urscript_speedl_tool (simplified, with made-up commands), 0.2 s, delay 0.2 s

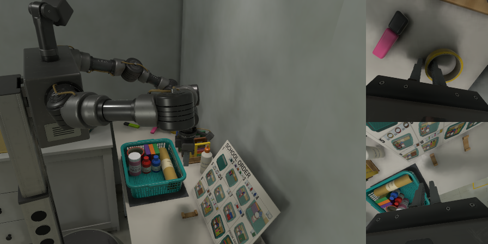R 41 717 914, 0 100 0, 6 0 -100, 13. L -38 949 1529, 0 100 0, 96 0 27, 24. Base. Camera 1820, 2 51 86, 100 -4 0

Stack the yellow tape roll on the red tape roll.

right: speedl(in_tool([0.000, 0.000, 0.000, 0.00, 0.00, 0.00]), a=5)
right: rq_move(224)
left: speedl(in_tool([0.000, 0.000, 0.002, 0.00, 0.00, 0.00]), a=5)
left: rq_move(255)
set_base([0.000, 0.000, 0.00])
